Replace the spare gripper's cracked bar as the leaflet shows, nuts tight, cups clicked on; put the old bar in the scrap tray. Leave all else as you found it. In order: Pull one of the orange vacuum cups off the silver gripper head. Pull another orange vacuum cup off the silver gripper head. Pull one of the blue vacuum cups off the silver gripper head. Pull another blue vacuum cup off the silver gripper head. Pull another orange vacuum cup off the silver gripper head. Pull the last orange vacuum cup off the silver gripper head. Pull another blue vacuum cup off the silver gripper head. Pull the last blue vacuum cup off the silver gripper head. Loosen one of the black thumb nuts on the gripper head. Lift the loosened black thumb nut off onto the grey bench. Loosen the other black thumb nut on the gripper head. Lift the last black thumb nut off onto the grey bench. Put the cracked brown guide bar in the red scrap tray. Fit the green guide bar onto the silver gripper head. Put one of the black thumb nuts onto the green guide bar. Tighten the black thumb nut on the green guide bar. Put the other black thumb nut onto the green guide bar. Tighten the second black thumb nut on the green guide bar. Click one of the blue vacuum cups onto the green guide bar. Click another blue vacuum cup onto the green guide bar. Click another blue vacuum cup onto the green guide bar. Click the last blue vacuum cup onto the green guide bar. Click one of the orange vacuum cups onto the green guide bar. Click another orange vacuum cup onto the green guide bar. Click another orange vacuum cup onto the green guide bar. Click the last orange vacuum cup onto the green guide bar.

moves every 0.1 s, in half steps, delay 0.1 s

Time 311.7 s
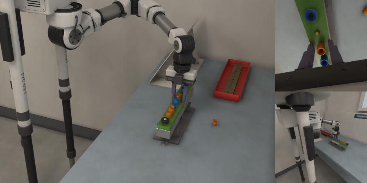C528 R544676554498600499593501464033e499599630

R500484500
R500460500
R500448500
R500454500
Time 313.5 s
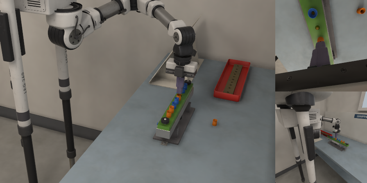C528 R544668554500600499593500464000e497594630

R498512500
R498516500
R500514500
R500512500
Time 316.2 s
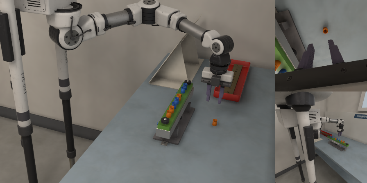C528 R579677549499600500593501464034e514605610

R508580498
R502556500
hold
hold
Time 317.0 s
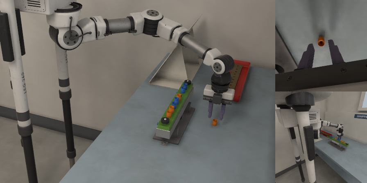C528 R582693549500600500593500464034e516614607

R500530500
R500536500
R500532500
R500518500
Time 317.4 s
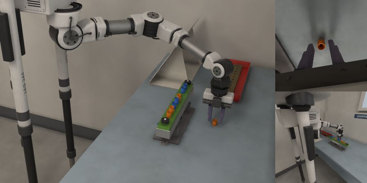C528 R582698549500600500593500464034e516616607

hold
hold
hold
R500500498500500500466
hold
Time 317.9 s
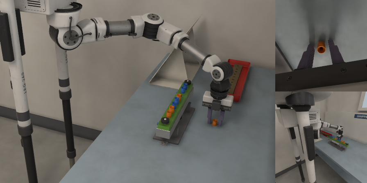C528 R582700549500600500593500464034e516617606

hold
hold
hold
hold
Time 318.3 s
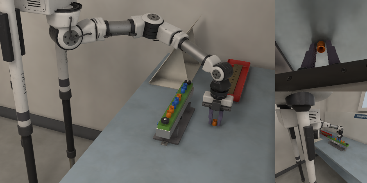C528 R582700549500600500593500464018e516617606

hold
hold
R500486500
R500462500
R498430502
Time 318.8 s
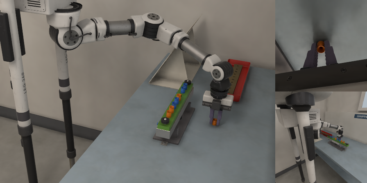C528 R582699549500600500593500464017e516617606

R496406503
R485396507
R471394510
R451406518
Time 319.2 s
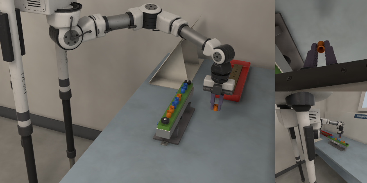C528 R580681549501600500593499464017e515608609

R428424527
R409452535
R397476537
R399492537
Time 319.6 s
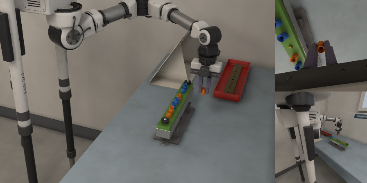C528 R565667555501600500593499464017e507597620

R407500533
R428510527
R453524518
R477526509
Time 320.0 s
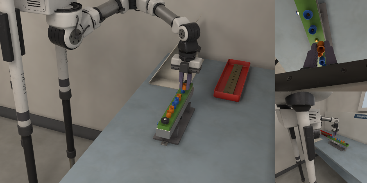C528 R549667561501600500593499464017e496593632

hold
R498504500
hold
hold
R502508500
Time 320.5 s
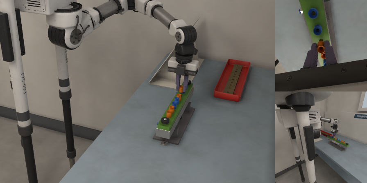C528 R547670562500600500593500464017e494595634

R502516498
R500522498
R500522500
R500522500
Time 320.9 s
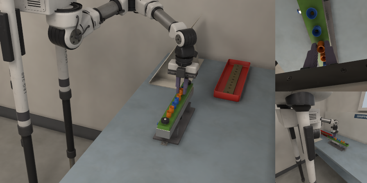C528 R547673562500600500593500464017e495596633

R500524500
R502524500
R502520500
R500510500
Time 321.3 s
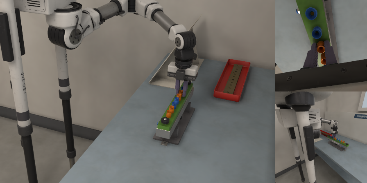C528 R547675562500600500593500464017e495597633

R500504500
R500502500
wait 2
R502502500500500500540
R502502500500500500540
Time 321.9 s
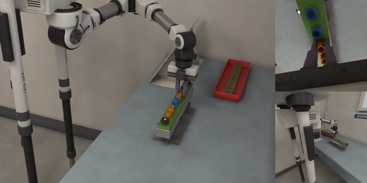C528 R547675562500600500593500464017e495597633

R500502500500500500540
R500502500500500500540
R500500500500500500540
R500498500500500500531
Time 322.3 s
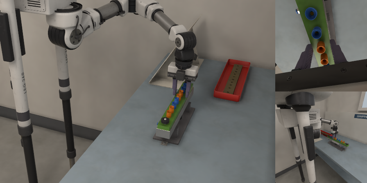C528 R547675562500600500593500464048e495597633

hold
hold
R500486500
R500458500
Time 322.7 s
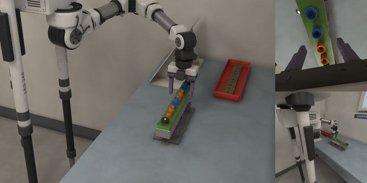C528 R547675562500600500593500464072e495597633

R496426501
R487404505
R469398510
R451404518
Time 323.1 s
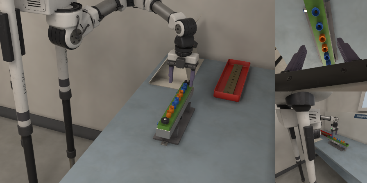C528 R545660562500600500593500464072e492591634

R441420522e449480531
R443434522e456508535
R458456515e471514526
R479478506
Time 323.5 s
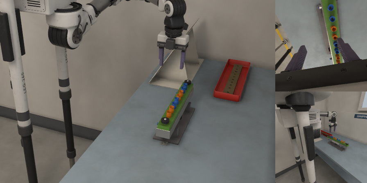C528 R534644567501600500593499464072e483586640

hold
hold
hold
R507518482500498500460
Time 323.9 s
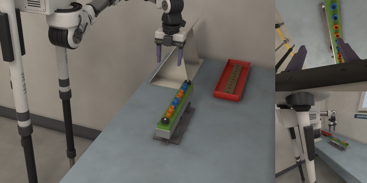C528 R533643567500600500593500464072e481586641

R516536460500498500460
R526556436500500500460
R530566425
R530572425498500500460
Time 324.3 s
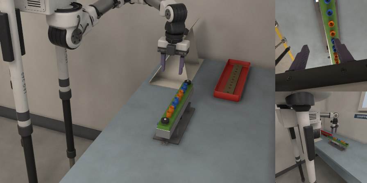C528 R536651558500600501593500464052e488588637

R527570433498500500460
R519568453500500498468
R509560476
R503538493
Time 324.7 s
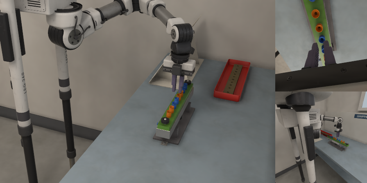C528 R541665546500600500593501464006e500594627

hold
R500502500
hold
hold
hold
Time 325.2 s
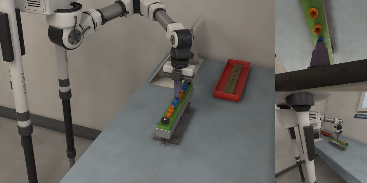C528 R541668546500600500593500465000e502596626

hold
R500506500
R500512500
R500516500
R500514500
R500512500
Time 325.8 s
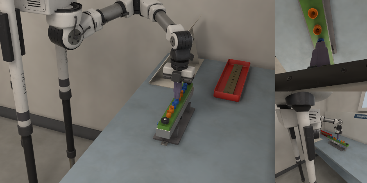C528 R541670546500600500593500464000e502597626

R500514502
hold
hold
R501502506
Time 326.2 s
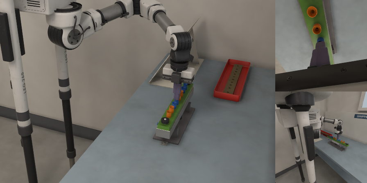C528 R541670546500600500593500464000e502598626

R501492506
R501478504
R500466500
R500474500
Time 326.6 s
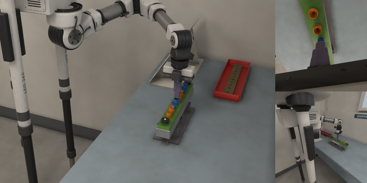C528 R541668546500600500593500465000e502597627

hold
hold
R500500500
hold
R500484500500500500540
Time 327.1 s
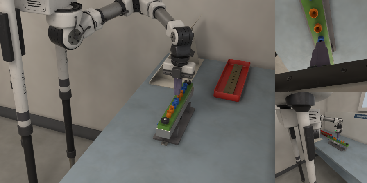C528 R541665546500600500593500464000e501595627

R500456500500500500540
R496426501500500500540
R487404505500500500540
R470400512500500500540
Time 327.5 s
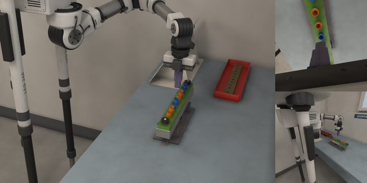C528 R540655546500600500593500464006e500591627

R451404518500500500540
R441418522500500502540
R443432520500500502530
R458456515
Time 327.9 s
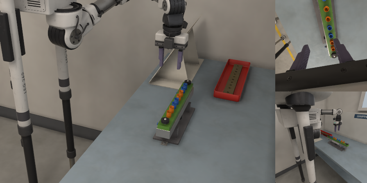C528 R531637550500600500593500464064e492582630

R477480509
hold
R500500500
hold
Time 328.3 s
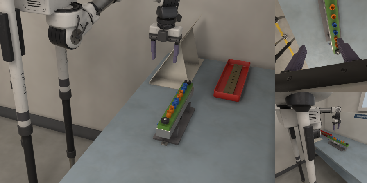C528 R527633552500600500593500464072e488580633

hold
hold
hold
hold
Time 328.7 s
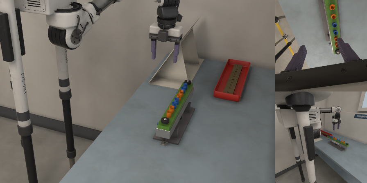C528 R527633552500600500593500464072e488580633

hold
hold
hold
hold
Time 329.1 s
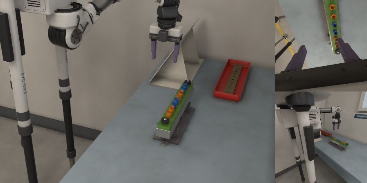C528 R527633552500600500593500464072e488580633

done
